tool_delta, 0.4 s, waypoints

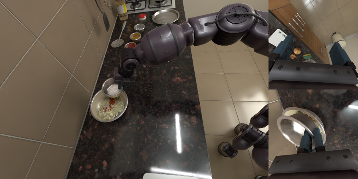R -153 498 337, -42 90 -6, 89 43 16, 11. L 444 259 -151, 0 100 0, 62 0 -78, 94. Camera 619, -15 84 52, 98 17 0

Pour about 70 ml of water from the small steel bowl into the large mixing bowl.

R500567467499504510489 L501500500
